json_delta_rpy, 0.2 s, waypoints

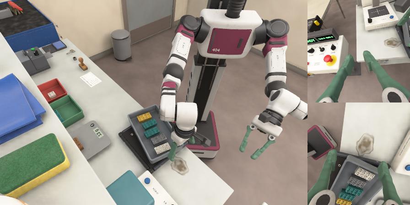R 607 -225 94, 4 4 -100, 69 -72 0, 100. L 647 -6 172, 64 -50 -59, -61 -79 0, 24. Camera 969 -316 758, -67 -4 -74, -6 100 1

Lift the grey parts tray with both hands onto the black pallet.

{"right": {"position": {"x": 0.3, "y": -1.1, "z": -4.2}, "rotation": {"roll": 0.0, "pitch": -0.2, "yaw": -0.1}}, "left": {"position": {"x": 0.0, "y": -0.1, "z": 0.0}, "rotation": {"roll": 0.1, "pitch": 0.0, "yaw": -0.1}}}
